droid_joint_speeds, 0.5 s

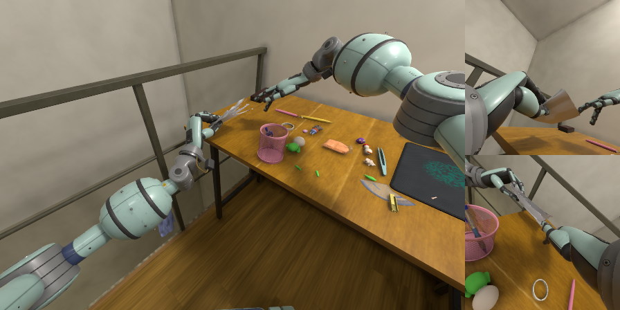R joints 100 22 -101 32 -47 71 122, 732 -207 829, 1 3 -100, 46 89 3, 11, tips 55 104 74, 21 106 124, 4 153 102, -18 145 97. L joints 41 25 -54 100 -58 -38 136, 667 22 835, 76 -64 -14, -49 -41 -76, 0, tips 15 -37 125, 21 -51 126, 3 -51 125, -13 -48 122. Torso joints 162. Camera 132 -4 1120, 78 -3 -63, -4 -100 0

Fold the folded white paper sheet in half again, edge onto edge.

[0.00, 0.00, 0.00, 0.00, 0.00, 0.00, 0.00, 0.89, 0.000, 0.000, 0.000, 0.000, 0.000, 0.000, 0.000, 0.000, 0.000, 0.000, 0.000, 0.000, -0.01, -0.12, 0.08, 0.15, 0.59, -0.39, -0.08, 1.00, 0.000, 0.000, 0.000, 0.000, 0.000, 0.000, 0.000, 0.000, 0.000, 0.000, 0.000, 0.000, 0.000]
